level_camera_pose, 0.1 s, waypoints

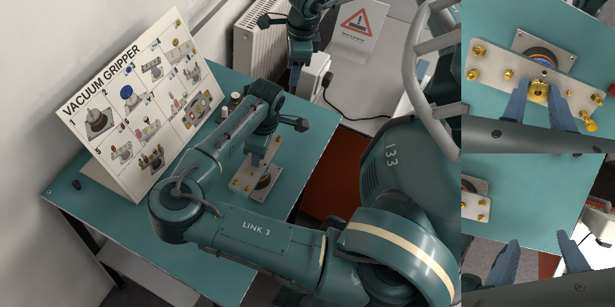R 159 689 713, 0 100 0, 3 0 100, 50. L 74 790 534, 0 100 -1, -33 -1 -94, 27. Base. Camera 892, 1 82 57, 100 -1 0
R540672428500600500503500600050 L518697383500600499467499406027 B500500500

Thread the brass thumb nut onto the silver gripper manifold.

R539672428 L518698383500600499411500454022
